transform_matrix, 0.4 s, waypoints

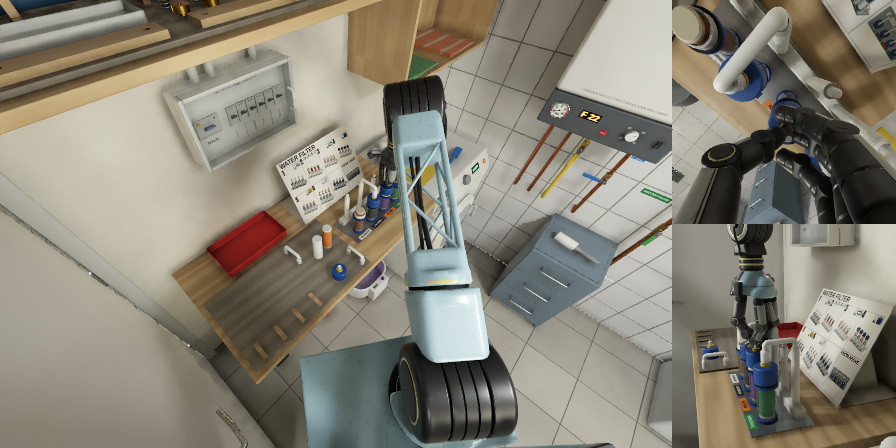R 873 -205 189, 0 -1 -100, 98 -20 0, 6, tips 0 -10 175, 30 -3 174, 0 20 179, -30 1 174. Camera 14 190 1045, 61 -12 -78, -19 -98 0
matrix: 0.202 0.979 -0.003 0.873 0.979 -0.202 -0.005 -0.205 -0.006 -0.002 -1.000 0.189; gripper: 0.006; thumb: 0.000 -0.010 0.175; index: 0.030 -0.003 0.174; middle: 0.000 0.020 0.179; ring: -0.030 0.001 0.174

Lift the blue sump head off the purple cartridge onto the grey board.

matrix: -0.554 0.833 -0.001 0.875 0.833 0.554 -0.007 -0.210 -0.005 -0.005 -1.000 0.190; gripper: 0.000; thumb: 0.000 0.004 0.168; middle: 0.000 0.004 0.173
